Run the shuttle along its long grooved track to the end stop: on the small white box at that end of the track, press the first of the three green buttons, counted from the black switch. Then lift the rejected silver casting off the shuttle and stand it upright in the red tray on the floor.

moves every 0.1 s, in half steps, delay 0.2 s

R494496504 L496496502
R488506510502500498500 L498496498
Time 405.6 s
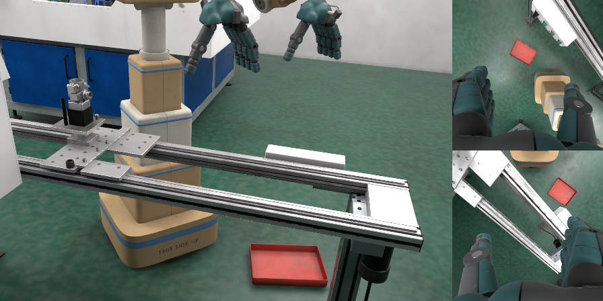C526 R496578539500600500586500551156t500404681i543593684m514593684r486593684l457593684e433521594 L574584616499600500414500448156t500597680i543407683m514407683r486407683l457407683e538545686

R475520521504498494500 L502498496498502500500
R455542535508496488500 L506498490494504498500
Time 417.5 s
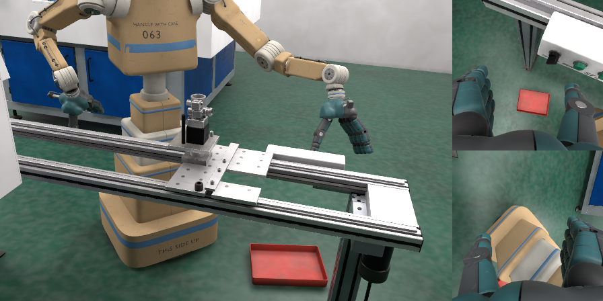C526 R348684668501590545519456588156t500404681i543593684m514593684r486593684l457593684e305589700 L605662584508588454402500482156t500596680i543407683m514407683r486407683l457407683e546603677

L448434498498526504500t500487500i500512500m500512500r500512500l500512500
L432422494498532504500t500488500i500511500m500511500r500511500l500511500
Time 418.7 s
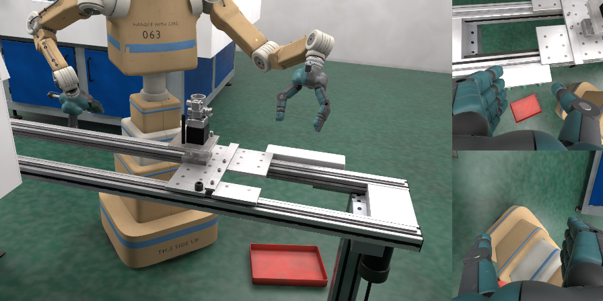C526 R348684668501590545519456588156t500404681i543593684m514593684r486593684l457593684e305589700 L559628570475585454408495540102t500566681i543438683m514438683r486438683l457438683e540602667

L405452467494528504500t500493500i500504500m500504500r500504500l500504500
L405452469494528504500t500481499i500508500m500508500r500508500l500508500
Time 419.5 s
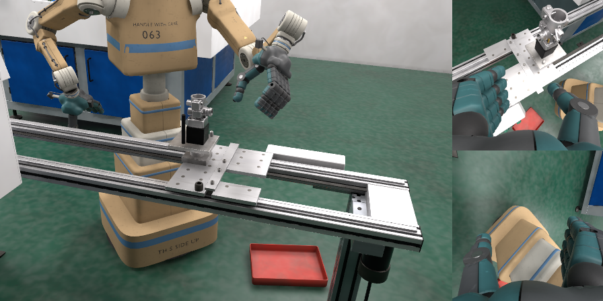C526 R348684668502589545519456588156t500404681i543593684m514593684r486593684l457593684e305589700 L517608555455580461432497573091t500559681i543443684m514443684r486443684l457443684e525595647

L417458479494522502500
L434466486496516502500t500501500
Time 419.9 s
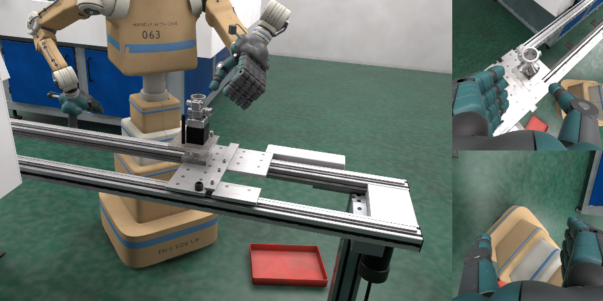C526 R348684668502589545519456588156t500404681i543593684m514593684r486593684l457593684e305589700 L498599550448578467445499584092t500560681i543442684m514442684r486442684l457442684e517590639

L484488498498504500500
hold
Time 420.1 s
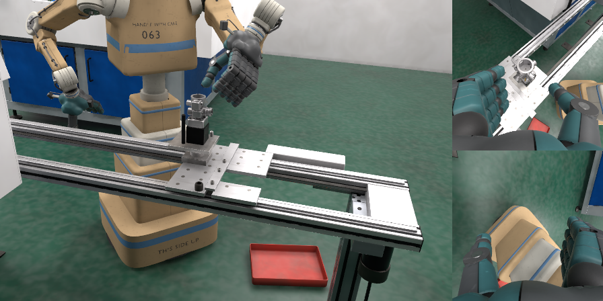C526 R348684668502589545519456588156t500404681i543593684m514593684r486593684l457593684e305589700 L493597549446578468449500586092t500560681i543442684m514442684r486442684l457442684e515589638

hold
hold
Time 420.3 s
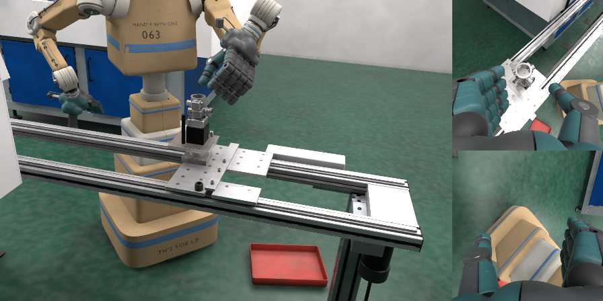C526 R348684668502589545519456588156t500404681i543593684m514593684r486593684l457593684e305589700 L492596548446578468450501587092t500560681i543442684m514442684r486442684l457442684e514588637

hold
L500496504
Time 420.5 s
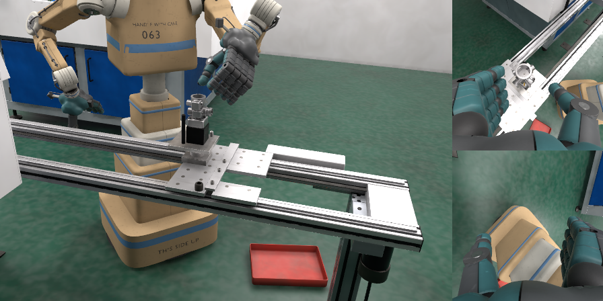C526 R348684668502589545519456588156t500404681i543593684m514593684r486593684l457593684e305589700 L492596548446578468450501587092t500560681i543442684m514442684r486442684l457442684e514589637

L500494506
hold
hold
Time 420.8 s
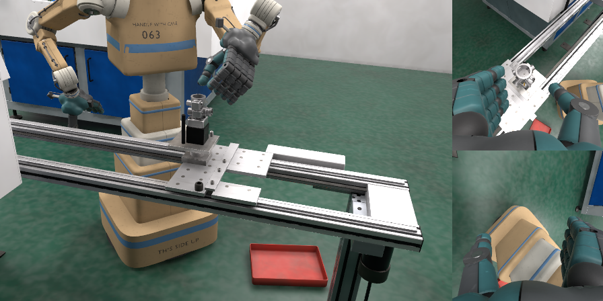C526 R348684668502589545519456588156t500404681i543593684m514593684r486593684l457593684e305589700 L492596548446578468450501586092t500560681i543442684m514442684r486442684l457442684e514589638

L502496504
hold
L500498502t500499500i500501500m500501500r500501500l500501500
L496510492t500496500i500505500m500505500r500505500l500505500
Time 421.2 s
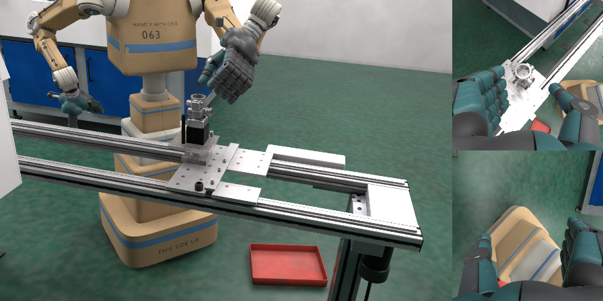C526 R348684668502589545519456588156t500404681i543593684m514593684r486593684l457593684e305589700 L492596549446578468450501586092t500560681i543442684m514442684r486442684l457442684e515589638

L493524480
L485534474500500502500t500495500i500505500m500505500r500505500l500505500
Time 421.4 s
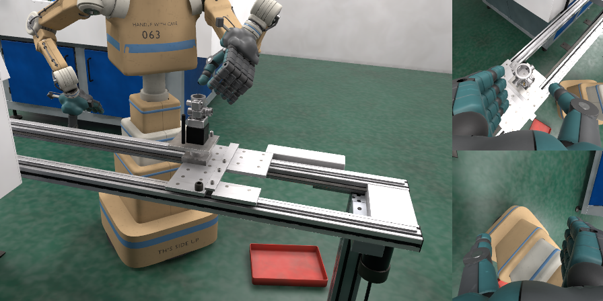C526 R348684668502589545519456588156t500404681i543593684m514593684r486593684l457593684e305589700 L492597548446578468450501586091t500560681i543443684m514443684r486443684l457443684e514589637

L479540473t500495500i500505500m500505500r500505500l500505500
L475540479t500495500i500505500m500505500r500505500l500505500
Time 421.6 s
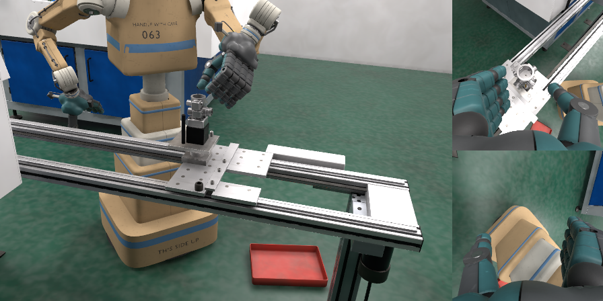C526 R348684668502589545519456588156t500404681i543593684m514593684r486593684l457593684e305589700 L490601544445577468450500587085t500557681i543447684m514447684r486447684l457447684e512588636

L476534485t500495500i500505500m500505500r500505500l500505500
L482524491t500495500i500505500m500505500r500505500l500505500
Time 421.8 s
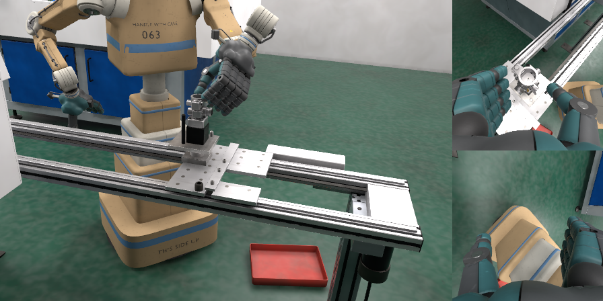C526 R348684668502589545519456588156t500404681i543593684m514593684r486593684l457593684e305589700 L487606542445577469450499587080t500555681i543450684m514450684r486450684l457450684e510589636

L488516498t500495500i500500499m500505500r500505500l500505500
L494508500t500495500i500499500m500505500r500505500l500505500
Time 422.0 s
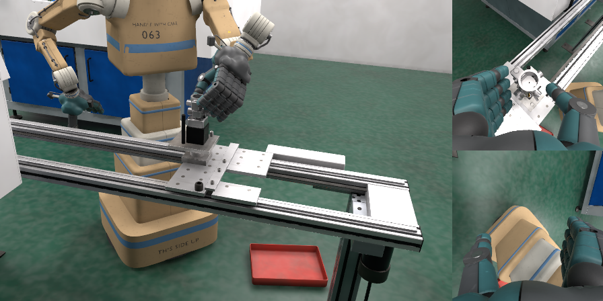C526 R348684668502589545519456588156t500404681i543593684m514593684r486593684l457593684e305589700 L485609540445577469450500587075t500553681i543452684m514452684r486452684l457452684e508590636

Lt500495500m500505500r500505500l500505500
Lt500495500i500497500m500505500r500505500l500505500
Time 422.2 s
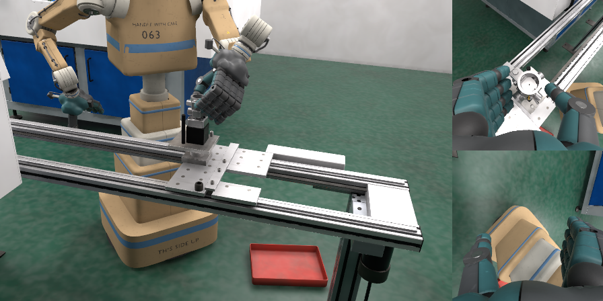C526 R348684668502589545519456588156t500404681i543593684m514593684r486593684l457593684e305589700 L484610540445577468450500586071t500550681i543454684m514454684r486454684l457454684e507591636

Lt500495500m500505500r500505500l500505500
Lt500495500m500505500r500505500l500505500
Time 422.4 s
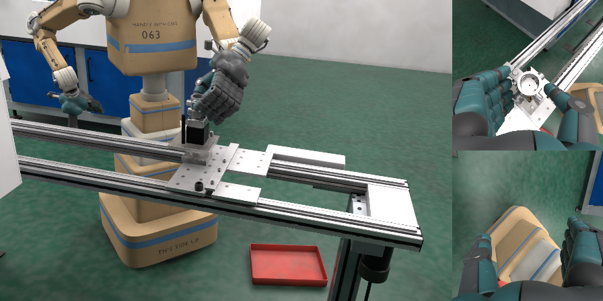C526 R348684668502589545519456588156t500404681i543593684m514593684r486593684l457593684e305589700 L484610540445577468450500586066t500547681i543456684m514456684r486456684l457456684e507591636

Lt500495500m500505500r500505500l500505500
Lt500495500m500505500r500505500l500505500
Lt500495500m500505500r500505500l500505500
Lt500494500m500501500r500505500l500505500
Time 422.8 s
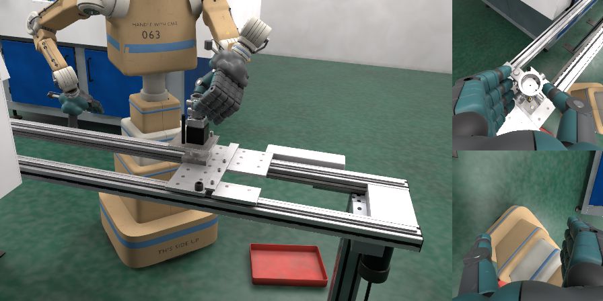C526 R348684668502589545519456588156t500404681i543593684m514593684r486593684l457593684e305589700 L484610540445577468450500586061t500544681i543457684m514457684r486457684l457457684e507591636

Lt500494500r500501500l500506500
Lt500494500
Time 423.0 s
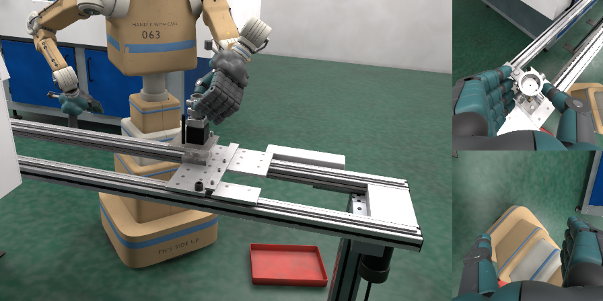C526 R348684668502589545519456588156t500404681i543593684m514593684r486593684l457593684e305589700 L484610540445577468450500586058t500542681i543458684m514458684r486458684l457458684e507591636

Lt500500499
hold
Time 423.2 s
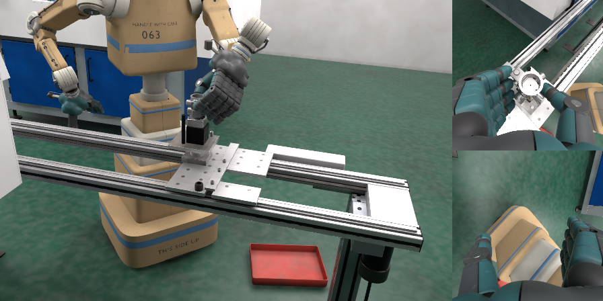C526 R348684668502589545519456588156t500404681i543593684m514593684r486593684l457593684e305589700 L484610540445577468450500586055t500539681i543458684m514458684r486458684l457458684e507591636

Lt500491498i500504499m500504499r500504499l500504499
Lt500479494i500509498m500509498r500509498l500509498
Lt500469490i500513497m500513497r500513497l500513497
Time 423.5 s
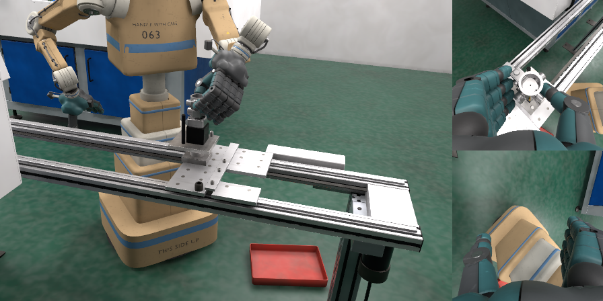C526 R348684668502589545519456588156t500404681i543593684m514593684r486593684l457593684e305589700 L484610540445577468450500586055t500538680i543458684m514458684r486458684l457458684e507591636

Li500513497m500513497r500514497l500513497
Li500514498m500514498
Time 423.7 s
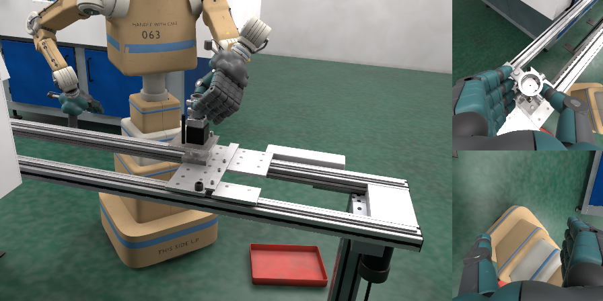C526 R348684668502589545519456588156t500404681i543593684m514593684r486593684l457593684e305589700 L484611540445577468450500586050t500534679i543459683m514459683r486459683l457459683e507591636

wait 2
L502482504
L502468504
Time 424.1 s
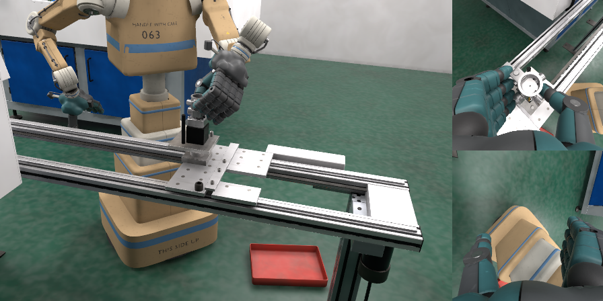C526 R348684668502589545519456588156t500404681i543593684m514593684r486593684l457593684e305589700 L484611540445577468450500586049t500534679i543459683m514459683r486459683l457459683e507591636

L500452504
L504446508500498500500
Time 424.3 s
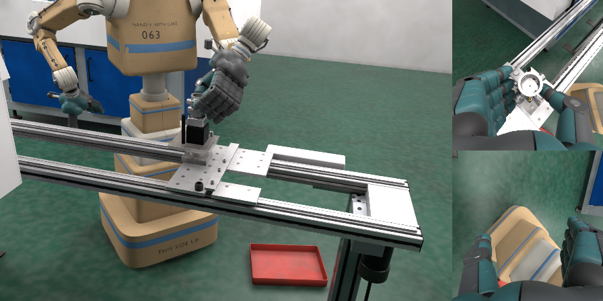C526 R348684668502589545519456588156t500404681i543593684m514593684r486593684l457593684e305589700 L484608540445577468450500586049t500534679i543459683m514459683r486459683l457459683e507590635

L521456529500492500500
L540476553500484500500
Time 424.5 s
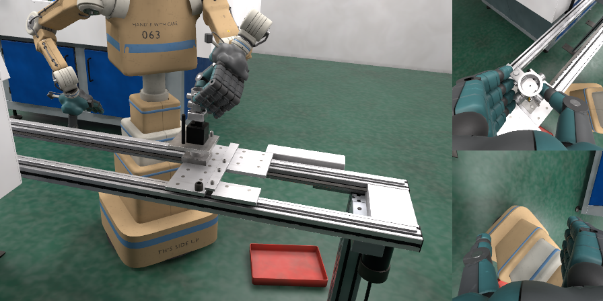C526 R348684668502589545519456588156t500404681i543593684m514593684r486593684l457593684e305589700 L485603540446577468449500586049t500534679i543459683m514459683r486459683l457459683e508588634

L560504572500482502500
L570524578502484502500
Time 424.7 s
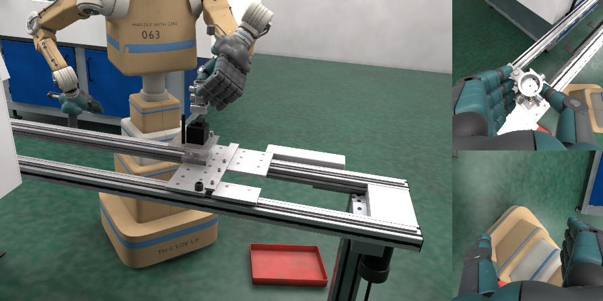C526 R348684668502589545519456588156t500404681i543593684m514593684r486593684l457593684e305589700 L489600545448578464444500583049t500534679i543459683m514459683r486459683l457459683e511592638

L574538580502488502500
L574542578502490500500
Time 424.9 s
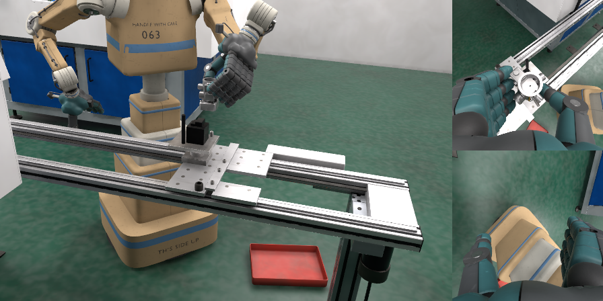C526 R348684668502589545519456588156t500404681i543593684m514593684r486593684l457593684e305589700 L496602553450577461439500579049t500534679i543459683m514459683r486459683l457459683e515599644

L572546578500490500500
L570548578500490500500
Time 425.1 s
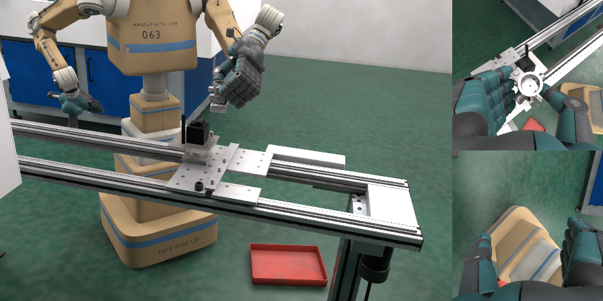C526 R348684668502589545519456588156t500404681i543593684m514593684r486593684l457593684e305589700 L504607561452578459435500576049t500534679i543459683m514459683r486459683l457459683e520605652

L570552578502490502500
L568552576502490502500
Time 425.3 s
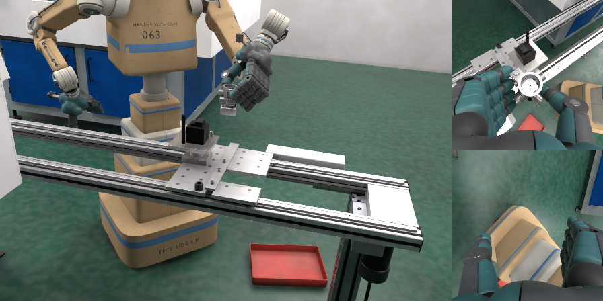C526 R348684668502589545519456588156t500404681i543593684m514593684r486593684l457593684e305589700 L511612569454577457432501573049t500534679i543459683m514459683r486459683l457459683e525611661

L564554574502490500500
L564558574500488500500
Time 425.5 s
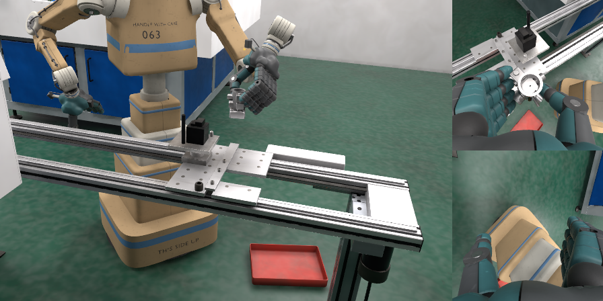C526 R348684668502589545519456588156t500404681i543593684m514593684r486593684l457593684e305589700 L519618577455577455429500571049t500534679i543459683m514459683r486459683l457459683e529615671

L564562572500488500500
L562564568502486500500
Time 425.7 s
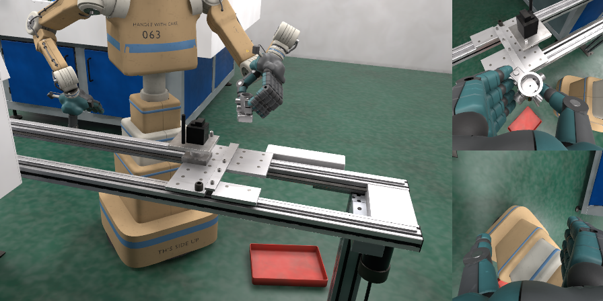C526 R348684668502589545519456588156t500404681i543593684m514593684r486593684l457593684e305589700 L525625585457577453426500567049t500534679i543459683m514459683r486459683l457459683e533618682

L560566564502484500500
L560570562500484500500
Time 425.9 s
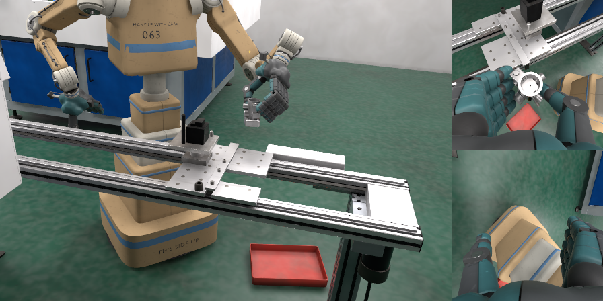C526 R348684668502589545519456588156t500404681i543593684m514593684r486593684l457593684e305589700 L532632592460577451423500564049t500534679i543459683m514459683r486459683l457459683e536620692

L562572558500482500500
L562574554500482500500
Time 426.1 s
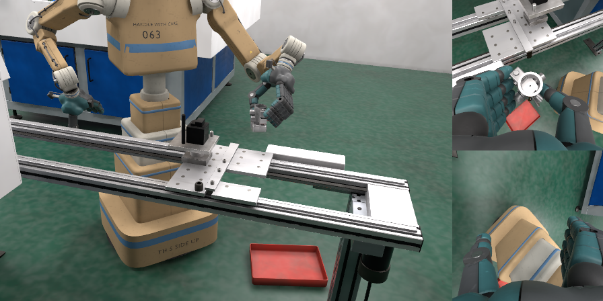C526 R348684668502589545519456588156t500404681i543593684m514593684r486593684l457593684e304589700 L539640599463577449419500559049t500534679i543459683m514459683r486459683l457459683e537622703

L560578550500482500500
L559580548500480500500
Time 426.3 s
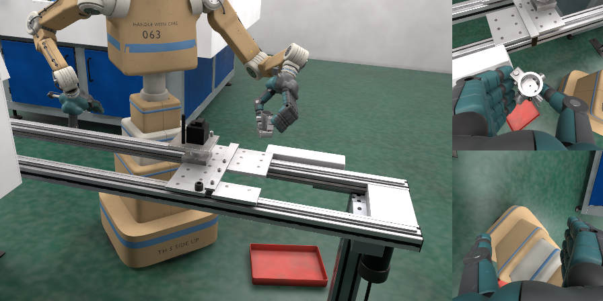C526 R348684668502589545519456588156t500404681i543593684m514593684r486593684l457593684e304589700 L546648605466577447415499553049t500534679i543459683m514459683r486459683l457459683e538622712

L559580546500480498500
L557582544500482498500
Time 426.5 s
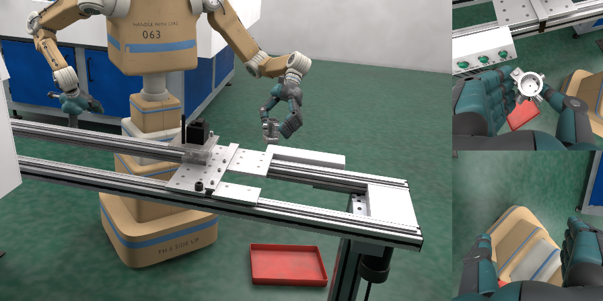C526 R348684668502589545519456588156t500404681i543593684m514593684r486593684l457593684e305589699 L552657610470577444412499547049t500534679i543459683m514459683r486459683l457459683e537623719

L555584542500482498500
L553586542502482498500
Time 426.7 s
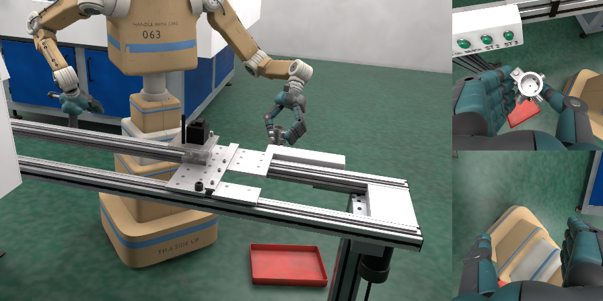C526 R348684668502590545519456588156t500404681i543593684m514593684r486593684l457593684e305589699 L558667614473577442409499541049t500534679i543459683m514459683r486459683l457459683e536623723

L551586540500482498500
L549588538500482500500
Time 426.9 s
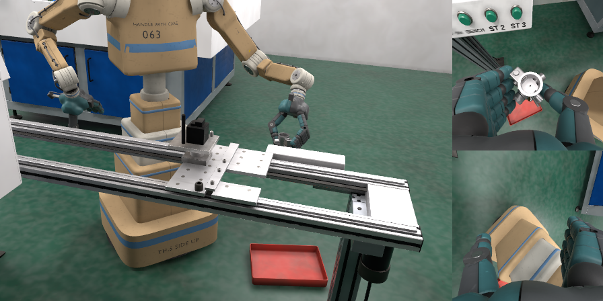C526 R348684668501590545519456588156t500404681i543593684m514593684r486593684l457593684e305589699 L565676619477578441406499535049t500534679i543459683m514459683r486459683l457459683e535624726

L547590537500482500500
L545592535500482498500
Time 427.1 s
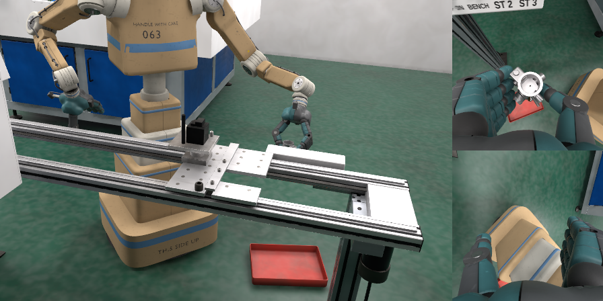C526 R348684668502590545519456588156t500404681i543593684m514593684r486593684l457593684e305589699 L570686623481577440404499529049t500534679i543459683m514459683r486459683l457459683e533625727

L541592533500480498500
L539592533500478498500
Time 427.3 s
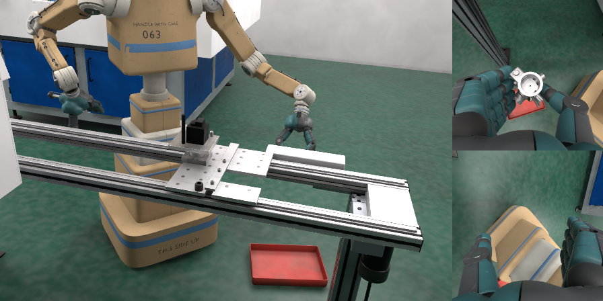C526 R348684668502590544519456588156t500404681i543593684m514593684r486593684l457593684e305589699 L575697627484577438403499523049t500534679i543459683m514459683r486459683l457459683e532626727

L535578529500478498500t500474492i500514497m500514497r500514497
L527562523500480498500
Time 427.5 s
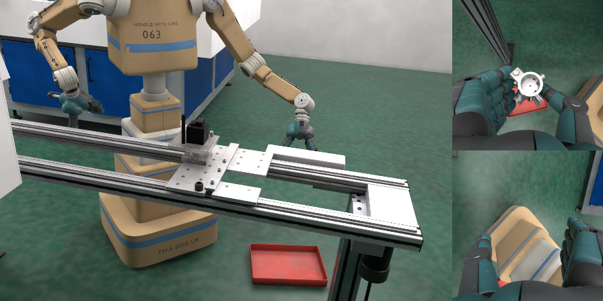C526 R348684668502590544519456588156t500404681i543593684m514593684r486593684l457593684e305589699 L580707630489577437401499515049t500534679i543459683m514459683r486459683l457459683e531627724

L519542517502484498500
L512528512502490498500
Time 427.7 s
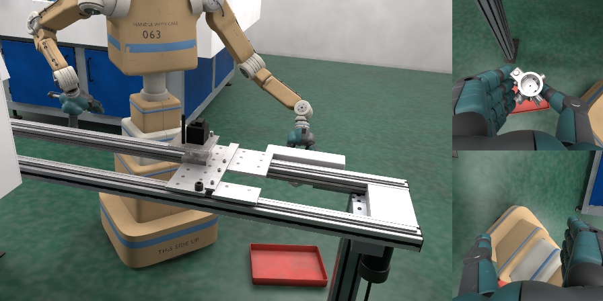C526 R348684668501590544519456588156t500404681i543593684m514593684r486593684l457593684e305589699 L583715633494577436400499508049t500534679i543459683m514460683r486459683l457460683e530627722

L504512504502494498500
hold
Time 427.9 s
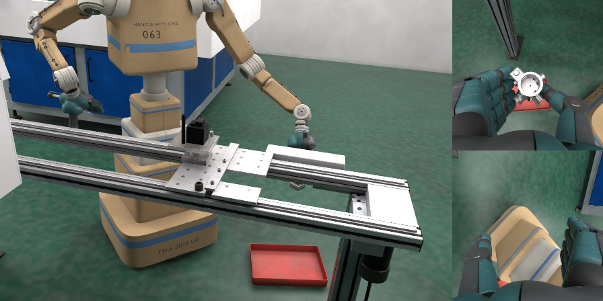C526 R348684668501590544519456588156t500404681i543593684m514593684r486593684l457593684e305589699 L585719635497577437400499504049t500534679i543460683m514460683r486459683l457460683e530628721

hold
hold
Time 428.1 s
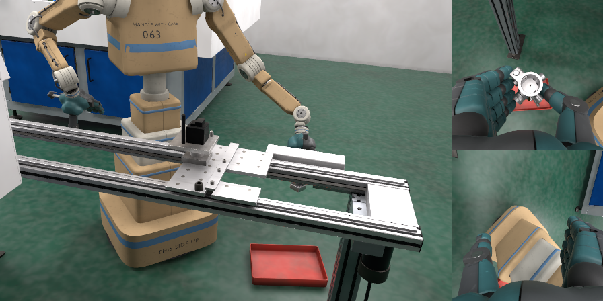C526 R348684668501590545519456588156t500404681i543593684m514593684r486593684l457593684e305589699 L585719635498578437400499503049t500534679i543460683m514460683r486459683l457460683e530628721

hold
hold
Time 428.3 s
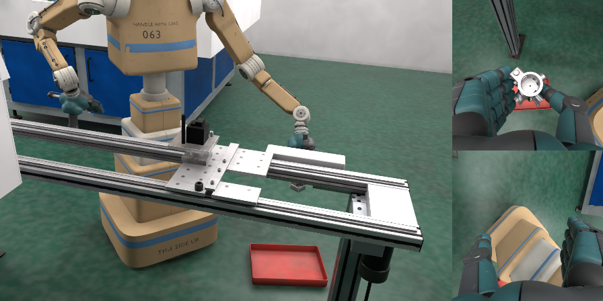C526 R348684668501590545519456588156t500404681i543593684m514593684r486593684l457593684e305589699 L585719635498578437400500503049t500534679i543460683m514460683r486459683l457460683e530628721

hold
L498494498
L496494498498500500500
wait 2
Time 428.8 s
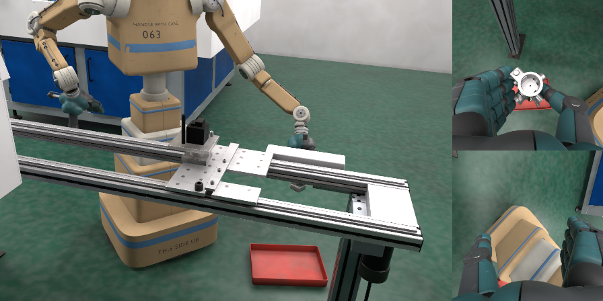C526 R348684668501590545519456588156t500404681i543593684m514593684r486593684l457593684e305589699 L585719634498578437400500503049t500534679i543460683m514460683r486459683l457460683e530628721

L500496500
hold
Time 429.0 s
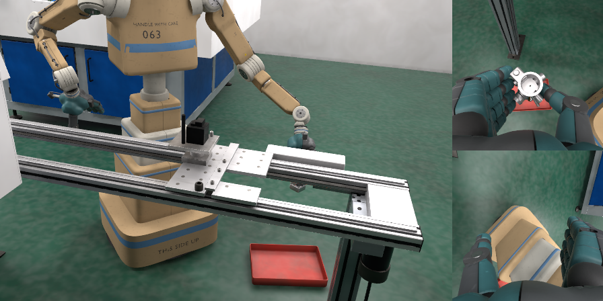C526 R348684668501590545519456588156t500404681i543593684m514593684r486593684l457593684e305589699 L585719634498577437400500503049t500534679i543460683m514460683r486459683l457460683e530628721

R498504500 L498502500
R498512502e500512498 L498508502e500514502
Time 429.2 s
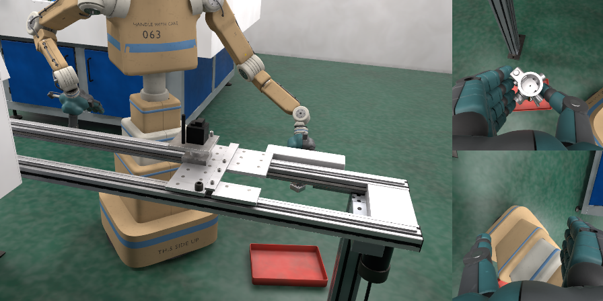C526 R348684668501590545519456588156t500404681i543593684m514593684r486593684l457593684e305589699 L585719634498577437400500503049t500534679i543460683m514460683r486459683l457460683e530628720

R498520502e498518496 L498516502e500524504
R498524502e496524496 L498524502e502532504
